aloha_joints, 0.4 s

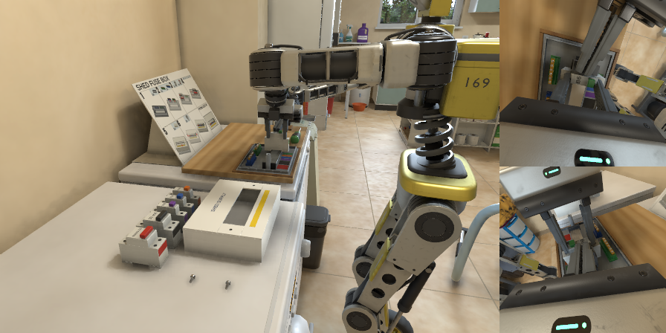R joints 49 52 -69 93 -44 49 -86, 440 -92 951, 3 93 -36, 100 -3 0, 3. L joints 86 12 -98 90 -93 66 -3, 432 -60 941, 4 -25 -97, -99 -16 0, 44. Torso joints 458. Base. Camera 100 948 1277, 36 -85 -39, -92 -39 -1
[1.505, 0.215, -1.717, 1.562, -1.620, 1.151, -0.052, 0.40, 0.857, 0.914, -1.196, 1.624, -0.764, 0.857, -1.499, 0.02, 0.458, 0.000, 0.000, 0.000]

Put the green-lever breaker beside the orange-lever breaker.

[1.513, 0.226, -1.711, 1.574, -1.613, 1.158, -0.053, 0.31, 0.857, 0.912, -1.203, 1.620, -0.773, 0.856, -1.494, 0.06, 0.458, 0.000, 0.000, 0.000]
